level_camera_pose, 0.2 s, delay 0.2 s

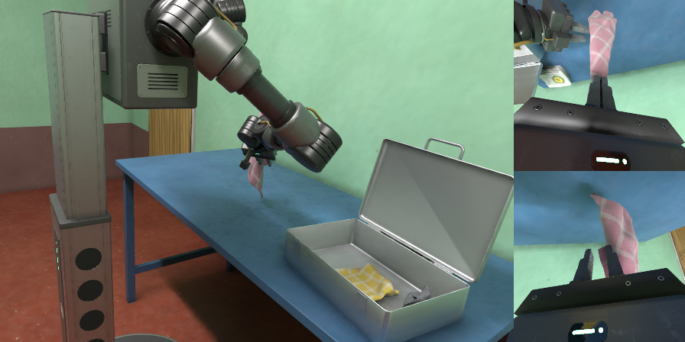R 57 361 1311, 26 64 72, -94 -1 34, 24. L 13 144 1359, 42 91 8, -6 -6 100, 2. Base. Camera 541, 2 29 96, 100 -8 0
R514590578526564572406499534024 L503536590542591508494494600002 B500500500

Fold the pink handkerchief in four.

R516593583526564572406500534024 L503536590542590508494494600000
